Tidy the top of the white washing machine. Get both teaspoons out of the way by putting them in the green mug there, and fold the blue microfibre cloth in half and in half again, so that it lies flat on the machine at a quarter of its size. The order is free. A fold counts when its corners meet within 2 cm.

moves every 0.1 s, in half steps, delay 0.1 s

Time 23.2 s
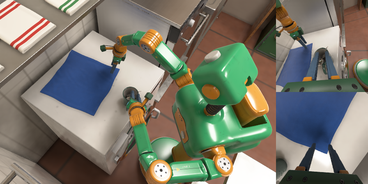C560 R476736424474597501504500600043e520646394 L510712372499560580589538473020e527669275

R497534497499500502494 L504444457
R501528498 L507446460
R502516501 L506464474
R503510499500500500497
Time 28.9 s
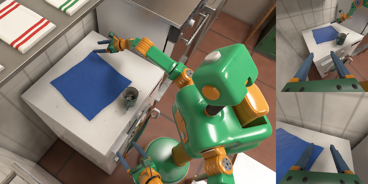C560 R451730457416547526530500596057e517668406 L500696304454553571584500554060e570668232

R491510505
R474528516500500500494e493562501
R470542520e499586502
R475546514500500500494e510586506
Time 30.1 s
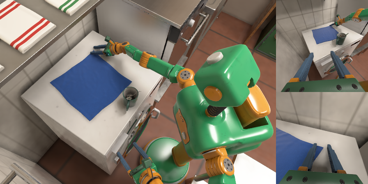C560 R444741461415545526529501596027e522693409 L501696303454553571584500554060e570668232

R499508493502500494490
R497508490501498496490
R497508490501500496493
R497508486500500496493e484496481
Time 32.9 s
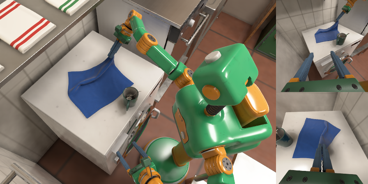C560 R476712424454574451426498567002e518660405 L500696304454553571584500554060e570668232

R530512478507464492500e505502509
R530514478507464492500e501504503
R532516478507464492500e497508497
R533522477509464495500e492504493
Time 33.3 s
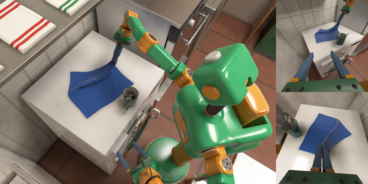C560 R481715421470579446412499548002e519661406 L500696304454553571584500554060e570668232

R535530477510464496500e488502487
R535536477510464496500e486504481
R535540477510464496500e485504479
R535542477510464496500e487500480
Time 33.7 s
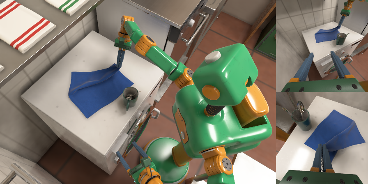C560 R488724415488584447402499520002e516661401 L500696304454553571584500554060e570668232

R534538479510466497500e486500475
R522522487507478499500
hold
hold
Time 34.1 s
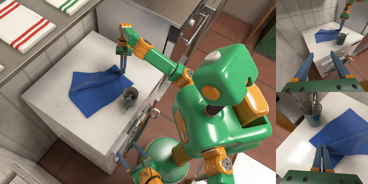C560 R492729413498587450400500504002e514661398 L500696304454553571584500554060e570668232

hold
hold
R520518488
R534536479500498500500
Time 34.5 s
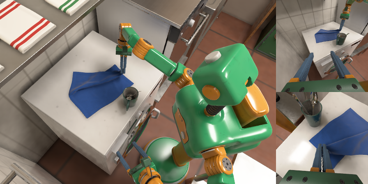C560 R493729413498587450400500504002e514661398 L500696304454553571584500554060e570668232

R538540476
R534540479
R530540484
R524534488501500498521e503498508
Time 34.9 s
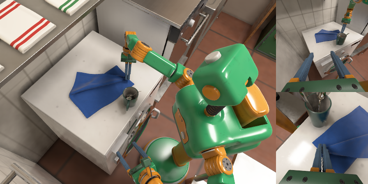C560 R500739408498587450400500504002e512661395 L500696304454553571584500554060e570668232

R514520493e508490512
R506506496e504494506
hold
hold
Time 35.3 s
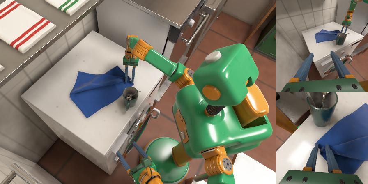C560 R502742407498587450400500504023e513661396 L500696304454553571584500554060e570668232

hold
hold
R512498498e508488507
R522496494500500500503e517472516
R527492491e520468514
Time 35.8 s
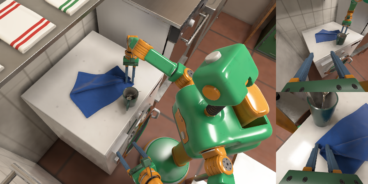C560 R503742406498587450400500504024e515657398 L500696304454553571584500554060e570668232

R525484491500500500503e519468507
R517458494
R503436499500502500503
R476452501497514503500e515476500
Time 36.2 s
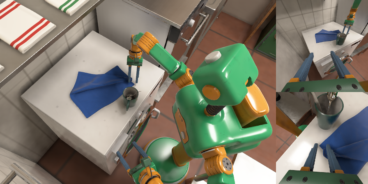C560 R507738405498587450400500504029e518652398 L500696304454553571584500554060e570668232

R454482503493526506500
R441496507490534509500
R441498509490536509505
R439498508492536510500
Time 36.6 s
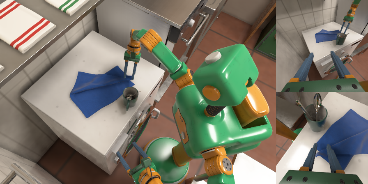C560 R497732406484584448403496524037e520650400 L500696304454553571584500554060e570668232

R438498510492536510500
R441496509491538512500
R440496510492538510505
R440498510492536510500
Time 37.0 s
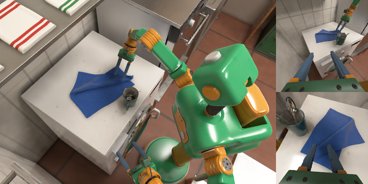C560 R486731408468579448411493546037e521652402 L500696304454553571584500554060e570668232

R440498510492536510503
R440496510494538510500
R440496510494538510500
R442496511492538510500
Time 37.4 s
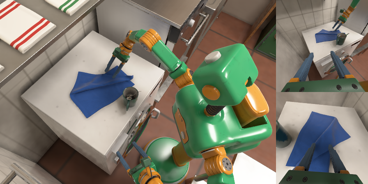C560 R473731411450574455427492568045e520653403 L500696304454553571584500554060e570668232

R441498513492536510505
R441498513494536510500
R441496513494538510500e487508488
R443496514494538510500e481512482
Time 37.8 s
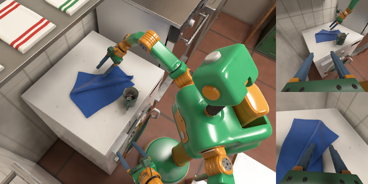C560 R458730414433567467451493587050e519655402 L500696304454553571584500554060e570668232

R443496514492536510505e479516477
R445496514492536510500e478518474
R445498514494538510500e476520473
R445498514494538510500e476522469
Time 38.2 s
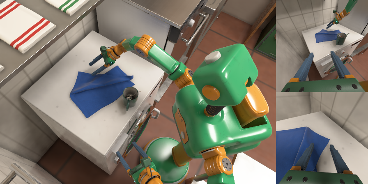C560 R447730417424562480472496596055e515658399 L500696304454553571584500554060e570668232

R447496513492534510500e478524468
R469498507495522507500
R491498501499510504503
hold
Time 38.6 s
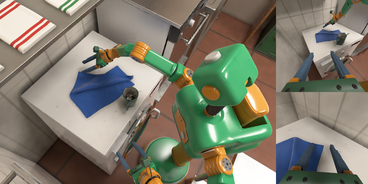C560 R437730420417556496495500600055e511662393 L500696304454553571584500554060e570668232

R503498499502500501500
hold
hold
R481518503500500500488e489538496
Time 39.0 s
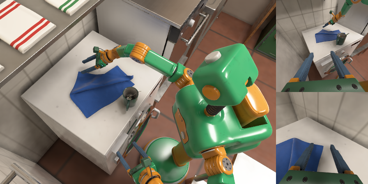C560 R437729420417556496495500600058e511662393 L500696304454553571584500554060e570668232

R465536507500500500477e484570491
R464546505e487582495
R473544502e497574501 Le497500501
R487540501e502564501
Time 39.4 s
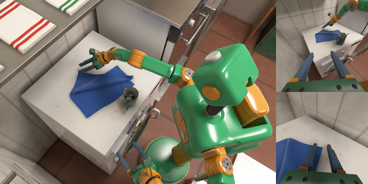C560 R430737421418556496495500600035e509677392 L500696304454553571584500554060e570668232

R497534501499502502500e503552503
R501520498e504530501
Re500516500
hold
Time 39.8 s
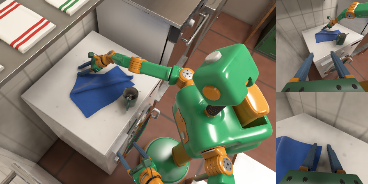C560 R429742421417555496495500600035e510684392 L501696303454553571584500554060e570668232

hold
R502510494501500496489
R502508490501500496477
R503508488
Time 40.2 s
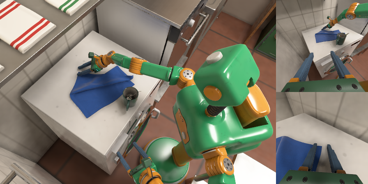C560 R429742421417555496495500600029e509683392 L501696303454553571584500554060e570668232

R502508490501500498494e495502481
R503508488501498498494e496504477
R503508488
R502508490
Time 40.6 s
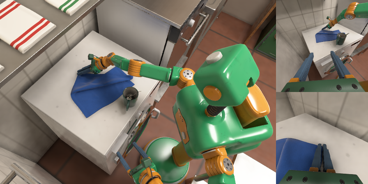C560 R429742418417555496495500600005e508683388 L500696303454553571584500554060e570668232

R503502493
R507470488501496492490e491474473
R513432479501492486500e489446457 Le500500500
R519410469503490482500
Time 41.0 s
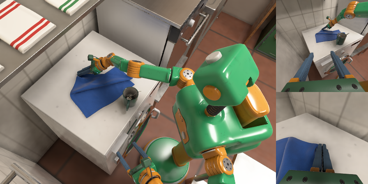C560 R429738416419559495493500600002e506676382 L500696304454553571584500554060e570668232

R525408460503488482500
R529418449503486477500
R530434441504484474500
R529448432507482473500
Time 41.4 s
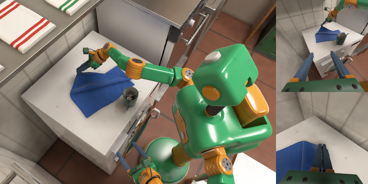C560 R434720406430570489484499599002e507662373 L500696304454553571584500554060e570668232

R530460426507480473500
R532476420507480471500
R534492415507480471500
R533508412507482471500
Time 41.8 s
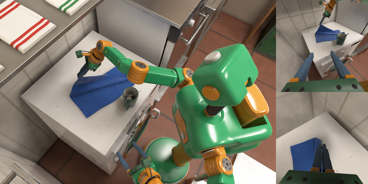C560 R439714392445582486473498596002e509659366 L500696304454553571584500554060e570668232

R532522414507482471500
R529538417509482473500
R527550422509484478500
R524562430508486480500
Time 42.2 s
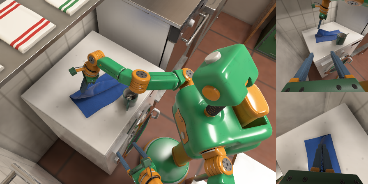C560 R444718374465593486461499592002e510661357 L500696303454553571584500554060e570668232

R520564439505488483500
R513542462
R507514488501498498500
hold
